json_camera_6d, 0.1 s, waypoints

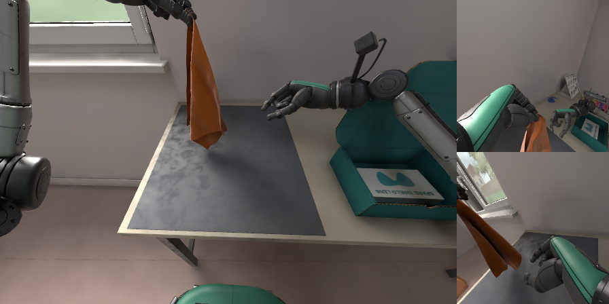R 105 -106 413, -81 51 28, -22 -72 66, 13, tips 15 27 124, 15 66 125, 6 43 75, -10 40 66, -21 39 60. L -74 -246 286, 78 54 33, -43 84 -34, 0, tips 13 -43 125, 17 -51 126, 7 -45 63, -10 -43 56, -22 -41 51. Base. Head 3 34. Camera 395, -1 -67 -74
{"right": {"position": [0.105, -0.106, 0.413], "rotation": [-0.537, -0.471, -0.700, -0.220, -0.723, 0.655], "gripper": 0.013, "thumb": [0.015, 0.027, 0.124], "index": [0.015, 0.066, 0.125], "middle": [0.006, 0.043, 0.075], "ring": [-0.010, 0.040, 0.066], "little": [-0.021, 0.039, 0.060]}, "left": {"position": [-0.074, -0.246, 0.286], "rotation": [0.455, -0.118, -0.883, -0.434, 0.836, -0.336], "gripper": 0.000, "thumb": [0.013, -0.043, 0.125], "index": [0.017, -0.051, 0.126], "middle": [0.007, -0.045, 0.063], "ring": [-0.010, -0.043, 0.056], "little": [-0.022, -0.041, 0.051]}, "base": [0.000, 0.000, 0.000], "head": [0.058, 0.594]}

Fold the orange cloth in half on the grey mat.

{"right": {"position": [0.107, -0.102, 0.419], "rotation": [-0.529, -0.483, -0.698, -0.218, -0.718, 0.661], "gripper": 0.013, "thumb": [0.015, 0.028, 0.124], "index": [0.015, 0.066, 0.125], "middle": [0.006, 0.043, 0.074], "ring": [-0.010, 0.041, 0.065], "little": [-0.021, 0.039, 0.059]}, "left": {"position": [-0.072, -0.247, 0.288], "rotation": [0.458, -0.120, -0.881, -0.434, 0.834, -0.340], "gripper": 0.000, "thumb": [0.019, -0.071, 0.113], "index": [0.022, -0.023, 0.111], "middle": [0.007, -0.045, 0.063], "ring": [-0.010, -0.043, 0.056], "little": [-0.021, -0.041, 0.052]}, "base": [0.000, 0.000, 0.000], "head": [0.077, 0.589]}
